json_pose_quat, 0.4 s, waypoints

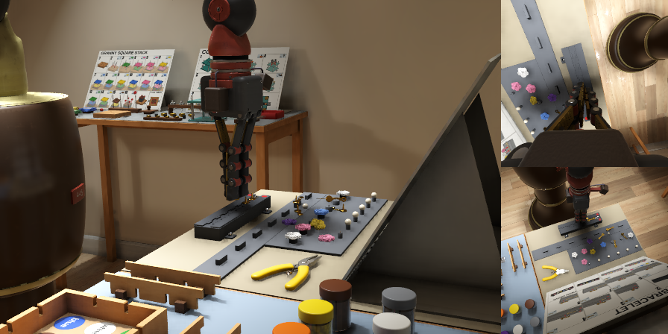R 521 -139 58, 0 0 -100, -85 53 0, 1. Camera 636 -1063 287, -9 97 -21, 100 9 -2
{"arm": {"position": [0.521, -0.139, 0.058], "rotation": [0.002, 0.483, -0.875, -0.001], "gripper": 0.001}}

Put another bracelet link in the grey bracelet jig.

{"arm": {"position": [0.525, -0.133, 0.056], "gripper": 0.000}}
